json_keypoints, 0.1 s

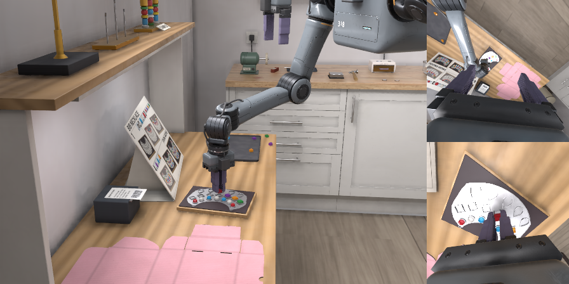R 470 -132 50, 0 0 -100, -98 -22 0, 14. L 315 -56 539, 0 0 -100, 0 100 0, 94. Base. Camera 917 1258 709, -28 -90 -32, -95 30 -1
{"right": {"points": [469.9, -132.7, 169.7, 486.9, -128.7, 49.8, 453.7, -136.1, 49.7]}, "left": {"points": [315.5, -56.5, 659.4, 315.5, 0.5, 539.4, 315.5, -113.5, 539.4]}, "base": [0.0, 0.0, 0.000]}

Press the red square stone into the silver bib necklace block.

{"right": {"points": [470.6, -133.1, 163.7, 480.8, -130.7, 43.8, 461.3, -135.0, 43.7]}, "left": {"points": [315.5, -56.6, 659.5, 315.5, 0.5, 539.5, 315.5, -113.5, 539.4]}, "base": [0.1, 0.2, 0.000]}
